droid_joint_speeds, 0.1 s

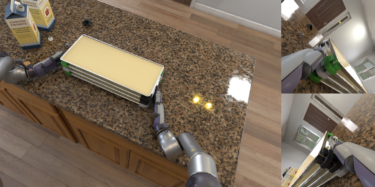R joints 9 43 99 115 49 -64, 623 -71 975, 23 97 -2, 96 -23 -15, 34, tips 61 114 82, 33 159 105, 5 171 110, -22 160 106. L joints 29 55 46 70 74 -13, 656 321 975, 2 -100 -3, -99 -3 15, 34, tips 61 -114 82, 33 -159 106, 5 -170 111, -22 -160 106. Camera 188 -155 1743, 52 11 -85, 32 -94 8

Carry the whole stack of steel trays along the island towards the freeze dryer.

[-0.03, 0.07, -0.12, -0.13, 0.04, 0.16, 0.68, 0.000, 0.000, 0.000, 0.000, 0.000, 0.000, 0.000, 0.000, 0.000, 0.000, 0.000, 0.000, -0.04, 0.06, -0.11, -0.06, 0.09, 0.11, 0.68, 0.000, 0.000, 0.000, 0.000, 0.000, 0.000, 0.000, 0.004, 0.012, 0.000, 0.000, 0.000]
